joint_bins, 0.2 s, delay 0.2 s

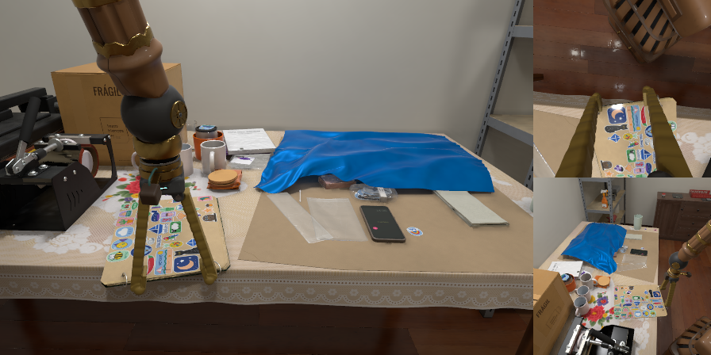R joints -24 18 141 0 22 -35, 484 205 17, 0 0 -100, -86 52 0, 106. Camera 244 -287 462, 64 65 -41, 72 -70 1

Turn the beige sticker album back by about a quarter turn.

128 128 128 128 128 128 244
